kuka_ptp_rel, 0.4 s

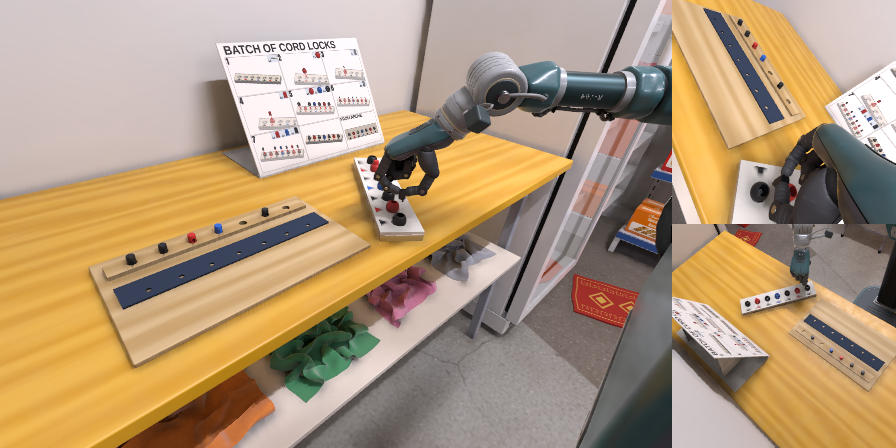R joints 120 85 -117 128 -98 55 -160, 442 -243 74, 1 0 -100, 89 45 1, 1, tips 18 34 106, 18 57 108, 7 45 63, -10 43 56, -22 42 51. Torso joints 530. Base. Camera 138 249 367, 57 -62 -53, -71 -70 4

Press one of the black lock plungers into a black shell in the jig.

PTP_REL {A1 -0.33, A2 0.71, A3 -0.07, A4 0.02, A5 0.39, A6 -0.48, A7 -0.94}
GRIP(0.0)
